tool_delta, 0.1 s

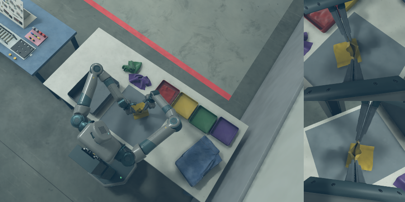R 38 2068 671, -30 93 -19, -36 7 93, 2. L -63 2061 638, 34 94 0, 20 -7 -98, 2. Base. Camera 2976, 5 94 34, 100 -5 0

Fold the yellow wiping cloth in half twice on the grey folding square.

R499503501500500500502 L499497501500500500503 B501501500
